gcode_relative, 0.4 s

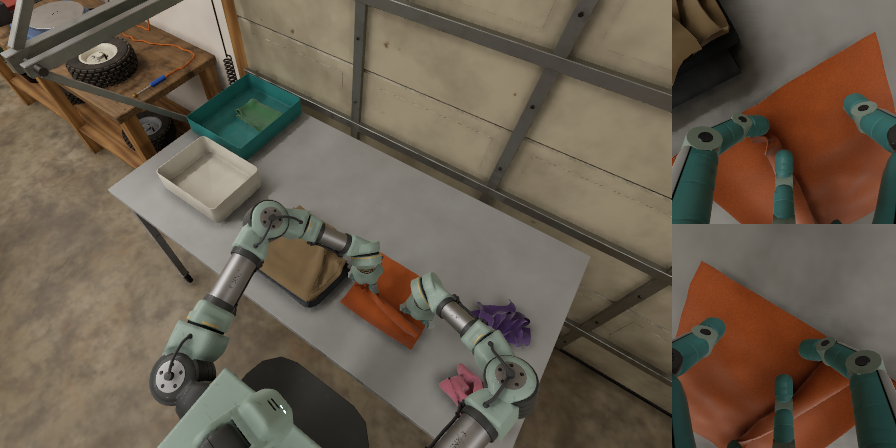R 576 -87 854, 17 0 -98, -98 0 -17, 60, tips 0 -65 147, 21 12 146, -21 12 146. L 576 100 851, 17 0 -98, 98 -1 17, 60, tips 0 66 146, 21 -12 146, -21 -12 146. Base. Camera 88 -130 1959, 45 33 -83, 58 -81 0

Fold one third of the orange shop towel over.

T1 G91 G1 X-1.1 Y-0.4 Z5.5 A-0.3 B0.5 C0.0 S60.6
T1 M100 (thumb) 0.0 18.0 0.0
T1 M100 (index) 6.6 3.4 -0.4
T1 M100 (middle) -6.4 3.2 -0.2
